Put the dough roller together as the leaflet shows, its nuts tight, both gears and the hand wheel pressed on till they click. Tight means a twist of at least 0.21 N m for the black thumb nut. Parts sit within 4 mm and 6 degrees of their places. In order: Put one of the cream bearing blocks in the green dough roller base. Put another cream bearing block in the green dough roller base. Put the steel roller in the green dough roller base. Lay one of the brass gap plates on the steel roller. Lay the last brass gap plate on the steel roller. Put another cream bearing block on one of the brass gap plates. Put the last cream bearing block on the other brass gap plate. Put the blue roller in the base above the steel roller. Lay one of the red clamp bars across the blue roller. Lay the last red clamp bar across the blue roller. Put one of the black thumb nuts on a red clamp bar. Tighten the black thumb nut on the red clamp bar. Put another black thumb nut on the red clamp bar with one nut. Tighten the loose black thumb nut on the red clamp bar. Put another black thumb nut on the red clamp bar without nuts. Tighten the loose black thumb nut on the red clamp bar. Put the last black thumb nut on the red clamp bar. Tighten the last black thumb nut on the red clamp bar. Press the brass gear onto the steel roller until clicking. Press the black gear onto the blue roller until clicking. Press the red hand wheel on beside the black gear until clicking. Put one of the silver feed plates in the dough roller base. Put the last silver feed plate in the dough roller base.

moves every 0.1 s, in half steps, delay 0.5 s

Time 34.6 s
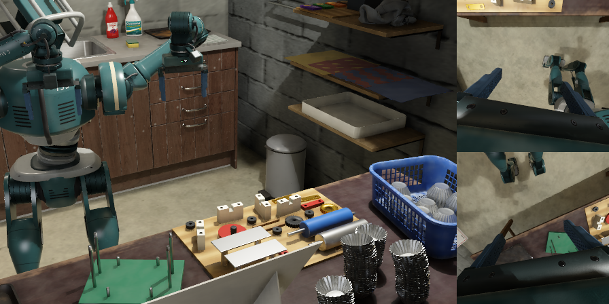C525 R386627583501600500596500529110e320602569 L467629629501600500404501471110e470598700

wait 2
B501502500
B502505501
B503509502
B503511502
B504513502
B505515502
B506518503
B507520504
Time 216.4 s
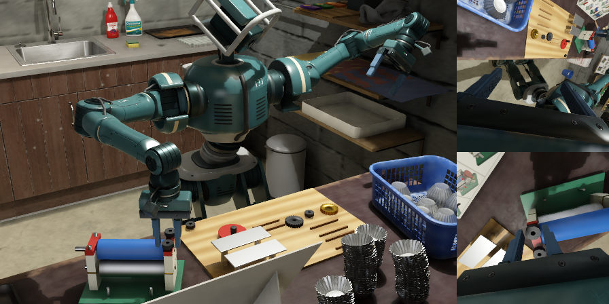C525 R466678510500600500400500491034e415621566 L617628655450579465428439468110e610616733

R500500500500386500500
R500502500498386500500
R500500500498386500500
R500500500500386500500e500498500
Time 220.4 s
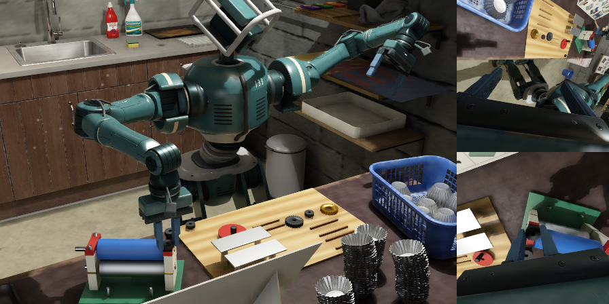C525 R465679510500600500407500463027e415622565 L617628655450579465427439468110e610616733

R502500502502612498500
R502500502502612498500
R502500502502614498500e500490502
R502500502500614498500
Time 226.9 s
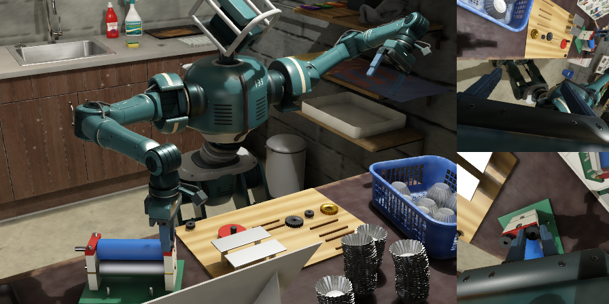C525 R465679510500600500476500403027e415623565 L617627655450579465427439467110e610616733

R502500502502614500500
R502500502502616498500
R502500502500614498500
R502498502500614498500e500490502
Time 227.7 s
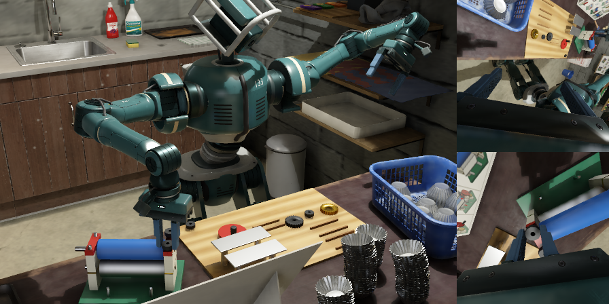C525 R465679510500600500411500545027e415622566 L617627655450579465427439468110e610616733

R502498502500606500500e502490502
R502498502500568498500
hold
hold
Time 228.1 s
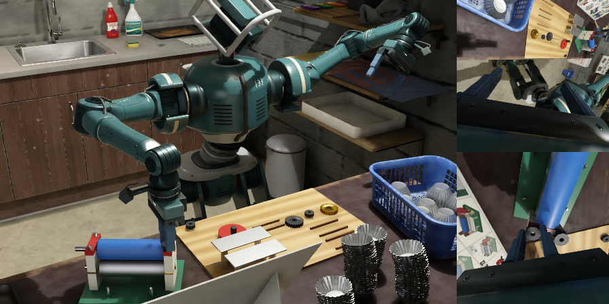C525 R465679510500600500474500597027e416620566 L617627655450579465427439467110e610616733

hold
R502498502500500500515
R502498502500500500507
hold
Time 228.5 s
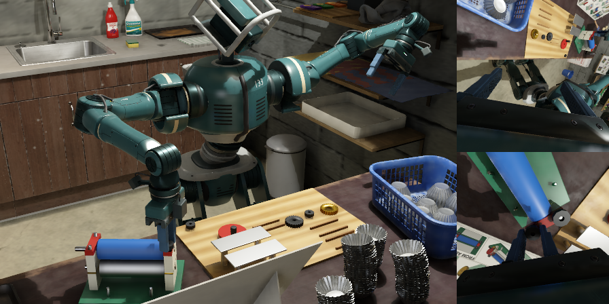C525 R465679510500600500534500594027e416619566 L617628655450579465427439467110e610616733

hold
R500500500500474500500
R500500500500430500500
R500502500500398500500
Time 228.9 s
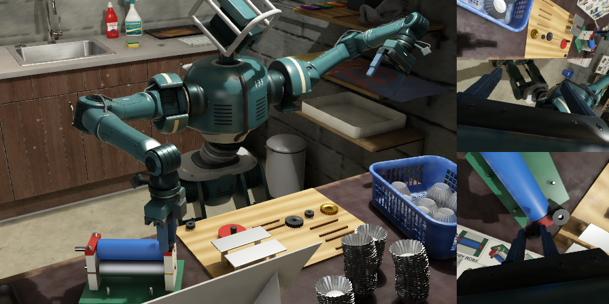C525 R466679511500600500536500593035e416619566 L617628655450579465427439468110e610616733

R498502498500388500500
R498500500500388500500
R500500500500386500500e500500500
R500500500500386500500
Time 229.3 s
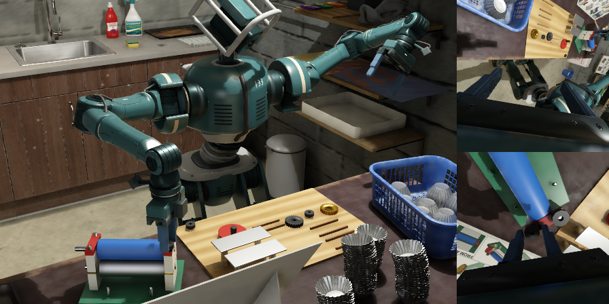C525 R466679511500600500522500598033e416619566 L617628655450579465427439468110e610616733

R500500500498386500500
R500500500498386500500
R500500500500386500500
R500500500500386500500e500500500
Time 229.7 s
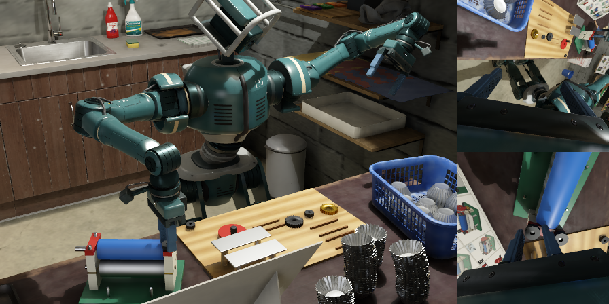C525 R466679511500600500443500582033e415621566 L617628655450579465427439468110e610616733

R500500500500386500500
R502500500498386500500
R500500500498386500500
R500500500500386500500
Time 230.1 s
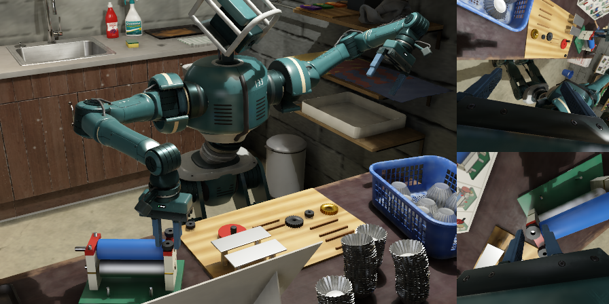C525 R466679511500600500401500512033e415622566 L617628655450579465427439468110e610616733

R500500500500386500500e502496500
R500500500500386500500
R500498500498386500500
R500500500500384500500
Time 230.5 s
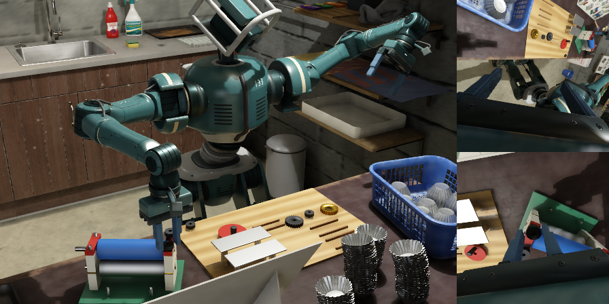C525 R466679510500600500425500433033e415623566 L617628655450579465427439468110e610616733

R500500500500386500500
R500502500500386500500
R500502500498386500500
R500500500498386500500e500498500
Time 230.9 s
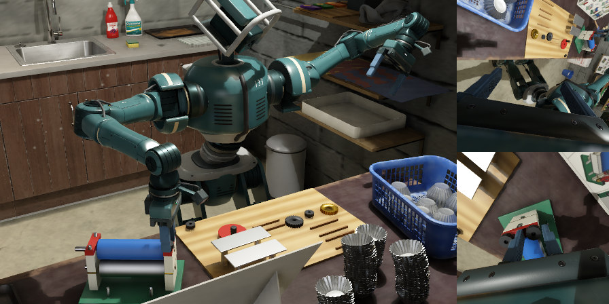C525 R466679511500600500511500401033e415623566 L617628655450579465427439468110e610616733

R500500500500388502500
R500498500500386502500
R500500500500386500500
R500500500500412500500
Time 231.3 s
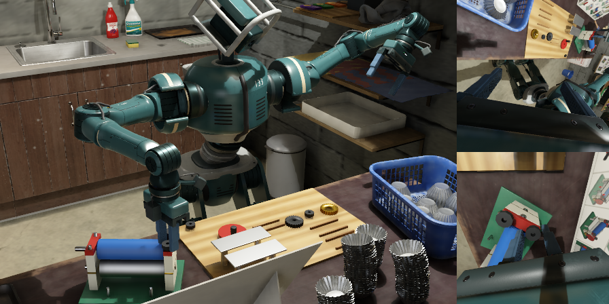C525 R466679510500600500582500443033e415625565 L617628655450579465427439468110e610616733

R500502500500458500500
hold
hold
R500498500500500500500
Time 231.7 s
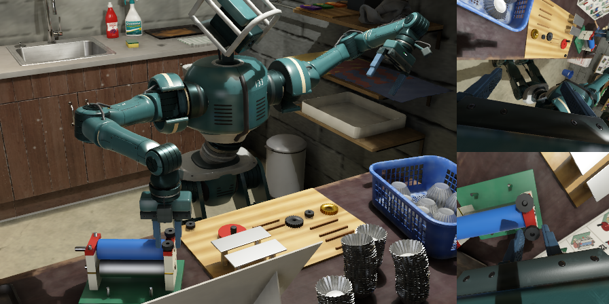C525 R466679510500600500599500513033e415625565 L617628655450579465427439468110e610616733

hold
R500500500
R500500500500500500466
hold
hold
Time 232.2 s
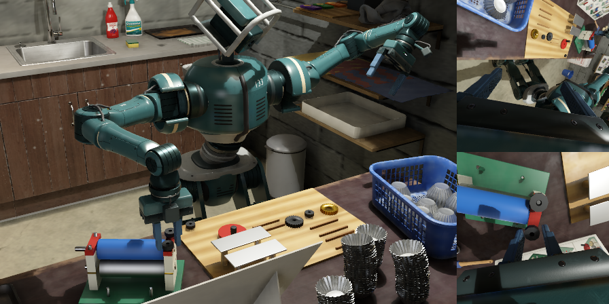C525 R466679510500600500591500541033e415626565 L617628655450579465427439468110e610616733

hold
R502500502500526500500
R502500502500572500500e502492500
R502500502500606500500
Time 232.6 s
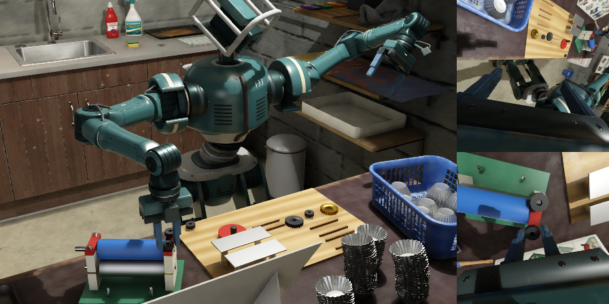C525 R465679510500600500591500541027e415626565 L617628655450579465427439468110e610616733

R502500502500616500500
R502500502500616500500
R502500502500618498500e500494500
R502500502500618498500
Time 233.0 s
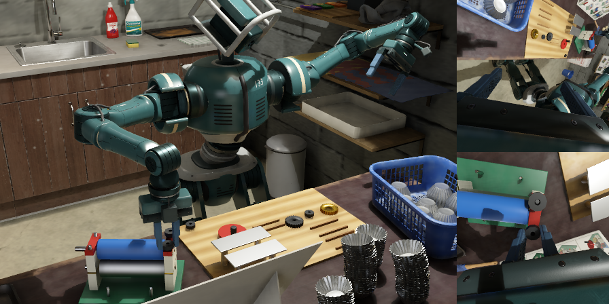C525 R465679510500600500596500528027e415626565 L617627655450579465427439468110e610616733

R502500502500618498500
R502500502502618498500
R502500502502618498500e500492502
R502500502500620498500
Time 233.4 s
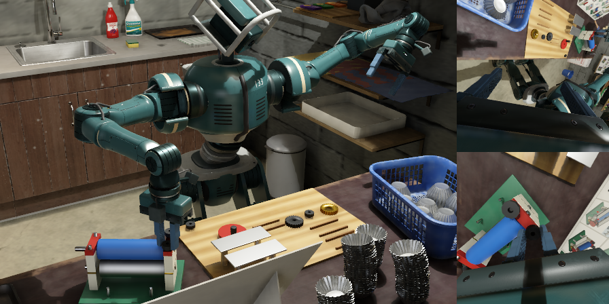C525 R465679510499600500578500437027e415624565 L617628655450579465427439467110e610616733

R502500502500618500500
R502500502500618500500
R502500502500618500500
R502500502500616500500
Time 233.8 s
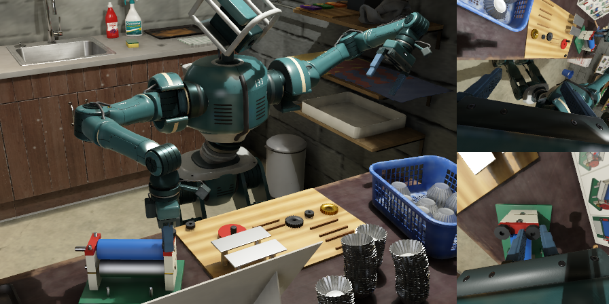C525 R465679510500600500514500401027e415624565 L617628655450579465427439468110e610616733

R502500502500618498500e498492502
R502500502500620498500
R502500502502618500500
R502500502502618500500
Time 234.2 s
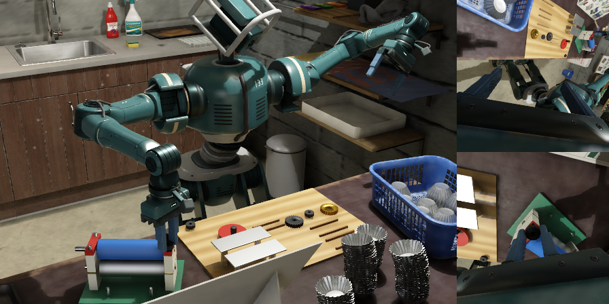C525 R465679510500600500433500426026e415623565 L617627655450579465427439468110e610616733

R502500502502620498500e500492502
R502500502502620498500
R502500500500622500500
R500500500500596500500
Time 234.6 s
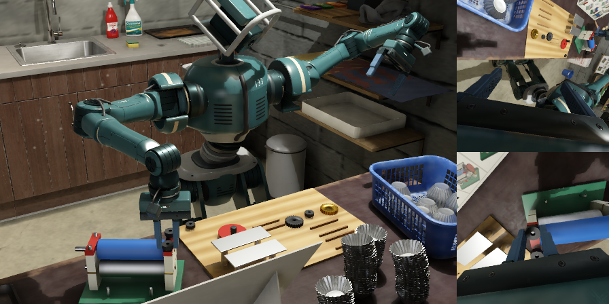C525 R465679510500600499400500503026e415622566 L617628655450579465427439468110e610616733

R500500500500548500500
hold
hold
R498500500500500500516
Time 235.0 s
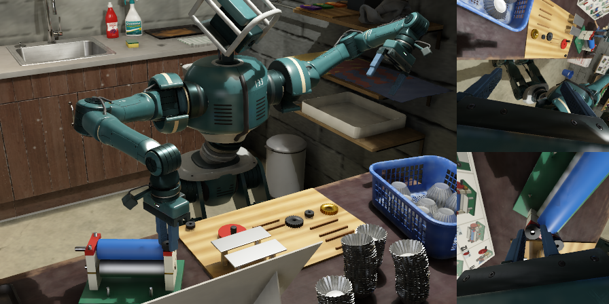C525 R466679511500600500437500578028e415621566 L617628656450579465427439468110e610616733

hold
hold
hold
R502496500
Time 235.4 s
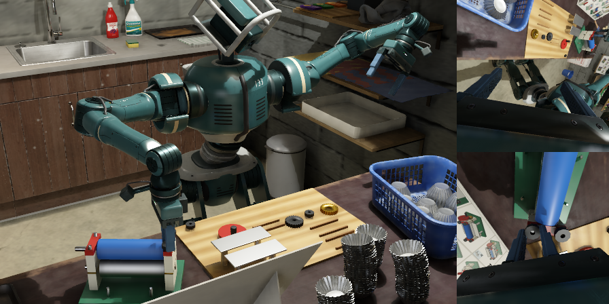C525 R466679510500600500465500594025e416621566 L617628655450579465427439467110e610616733

R507474505
R517454515500498500500
R545462540500490500500
R572482565500482500500e512480500
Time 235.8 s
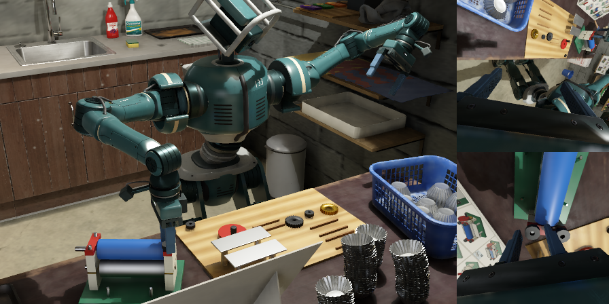C525 R466679511500600500466500594041e416621566 L617628655450579465427439468110e610616733

R587502578500476500500
R590512582500472500500
R590520582502468500500
R588524580502468500500
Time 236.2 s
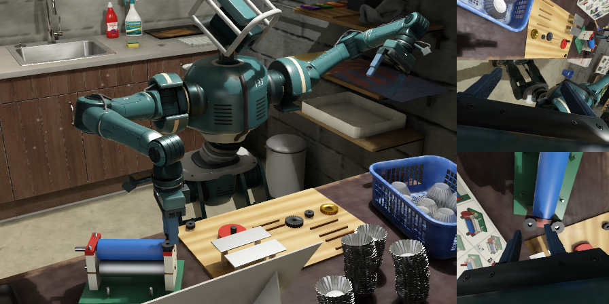C525 R468673513500600500464500593041e416619566 L617628655450579465427439468110e610616733

R592526579500466500500
R590528580500464500500e564492483
R590528580502464500500
R590528580502464500500
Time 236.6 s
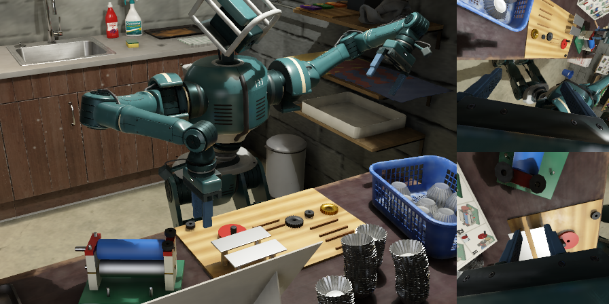C525 R489674532500600500445500583041e422616564 L617628655450579465427439468110e610616733

R590528580500462498500
R590526580500462498500
R590526582502464500500
R590526580502466500500
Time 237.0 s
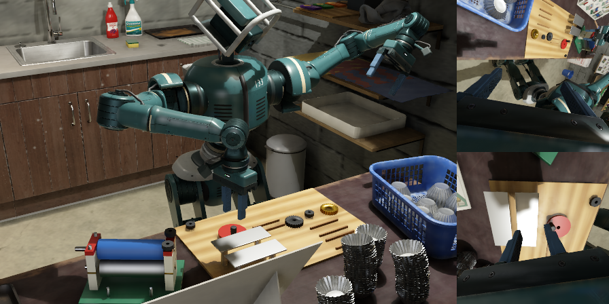C525 R508680549499600500425500566041e435615560 L617628655450579465427439468110e610616733

R590528580500466498500e600508512
R590528580500466498500e604512520
R590528580500470500500e604514528
R587526578500472500500
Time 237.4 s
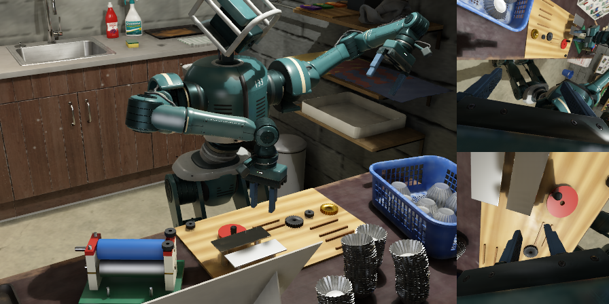C525 R525685564500600500411500546041e449616559 L617628655450579465427439467110e610616733

R577524568500476498500
R560518553500484498500
R533510530500492498500
R510502510
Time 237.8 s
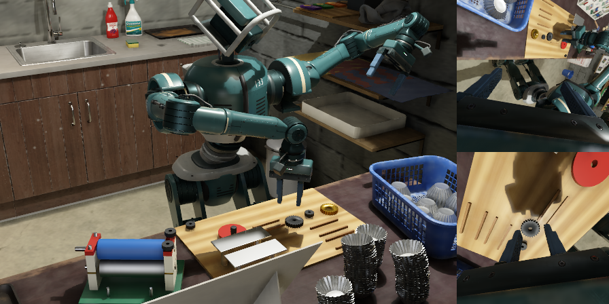C525 R544691581500600500403500522041e472618561 L617628655450579465427439467110e610616733

hold
hold
R500524498
R500546498
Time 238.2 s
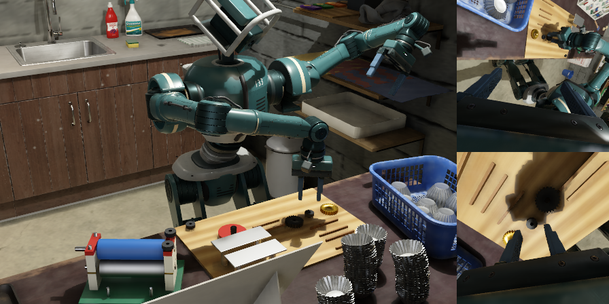C525 R559696595500600500400500507041e490622569 L617628655450579465427439467110e610616733

R500554500
R500548500
R500538500
R500524500
